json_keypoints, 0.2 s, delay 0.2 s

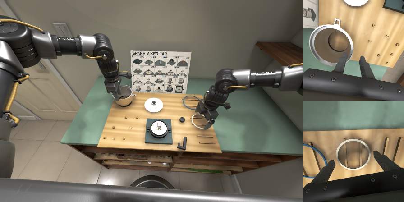R 494 -277 48, -1 0 -100, -98 -21 1, 110. L 566 225 145, 0 0 -100, -100 0 0, 36. Base. Camera 128 4 621, 65 3 -76, 5 -100 0
{"right": {"points": [494.6, -277.2, 167.7, 557.6, -263.8, 47.3, 430.4, -290.5, 48.0]}, "left": {"points": [566.6, 224.7, 265.0, 538.5, 224.5, 145.1, 594.3, 224.6, 145.0]}, "base": [0.0, 0.0, 0.000]}

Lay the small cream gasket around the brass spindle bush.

{"right": {"points": [494.9, -276.5, 152.1, 558.1, -263.1, 32.0, 430.9, -289.8, 32.3]}, "left": {"points": [566.6, 224.7, 265.0, 538.5, 224.5, 145.0, 594.3, 224.5, 144.9]}}
